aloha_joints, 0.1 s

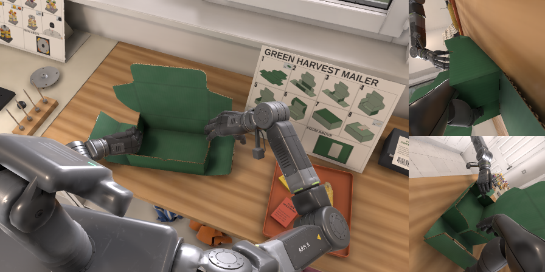R joints 48 39 -39 93 84 -75 -63, 501 -153 860, 24 8 -97, -5 100 7, 94, tips 15 -8 124, 21 101 126, 4 102 126, -12 102 122, -27 98 106. L joints 19 48 -42 114 30 -20 -58, 494 147 816, 90 0 -43, 0 100 -1, 0, tips 16 -43 124, 17 -53 125, 6 -45 62, -10 -43 56, -22 -42 51. Torso joints 269. Base. Camera -73 -234 1728, 55 14 -83, 21 -98 -3
[0.326, 0.836, -0.739, 1.984, 0.520, -0.357, -1.005, 0.00, 0.016, -0.043, 0.124, 0.017, -0.053, 0.125, 0.006, -0.045, 0.062, -0.010, -0.043, 0.056, -0.022, -0.042, 0.051, 0.831, 0.681, -0.685, 1.631, 1.474, -1.300, -1.106, 0.98, 0.015, -0.008, 0.124, 0.021, 0.101, 0.126, 0.004, 0.102, 0.126, -0.012, 0.102, 0.122, -0.027, 0.098, 0.106, 0.269, 0.000, 0.000, 0.000]

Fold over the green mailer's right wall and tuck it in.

[0.304, 0.827, -0.734, 1.965, 0.488, -0.319, -1.022, 0.00, 0.022, -0.081, 0.101, 0.026, -0.013, 0.098, 0.006, -0.045, 0.062, -0.010, -0.043, 0.056, -0.021, -0.042, 0.051, 0.749, 0.694, -0.649, 1.583, 1.567, -1.205, -1.233, 1.00, 0.015, -0.013, 0.124, 0.021, 0.106, 0.124, 0.004, 0.106, 0.126, -0.012, 0.106, 0.121, -0.028, 0.105, 0.103, 0.268, 0.000, 0.000, 0.000]
